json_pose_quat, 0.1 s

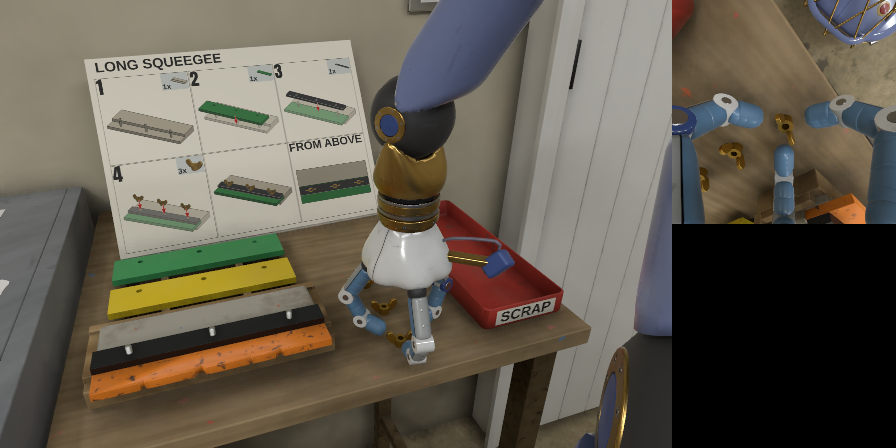R 375 -128 9, 0 0 -100, -9 100 0, 38, tips 0 -27 133, 23 13 133, -23 13 133. Base. Camera 57 170 381, 74 -49 -46, -57 -82 -2
{"arm": {"position": [0.375, -0.128, 0.009], "rotation": [0.001, 0.043, -0.999, 0.001], "gripper": 0.038, "thumb": [0.000, -0.027, 0.133], "index": [0.023, 0.013, 0.133], "middle": [-0.023, 0.013, 0.133]}, "base": [0.000, 0.000, 0.000]}

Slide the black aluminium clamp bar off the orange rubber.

{"arm": {"position": [0.379, -0.122, 0.040], "rotation": [0.000, 0.066, -0.998, 0.002], "gripper": 0.043, "thumb": [0.000, -0.031, 0.133], "index": [0.026, 0.015, 0.133], "middle": [-0.026, 0.015, 0.133]}}
